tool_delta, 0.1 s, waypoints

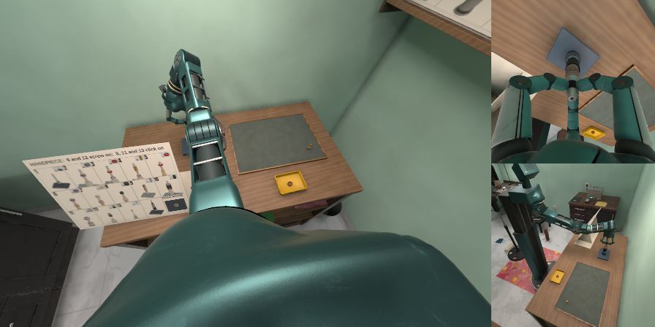R -251 513 515, 0 100 0, 95 0 33, 15, tips 0 -17 136, 13 7 136, -13 8 136. Base. Camera 1493, 0 86 52, 100 0 0

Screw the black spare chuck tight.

R500500500500500501486t500517487i480488481m520489482 B500500500
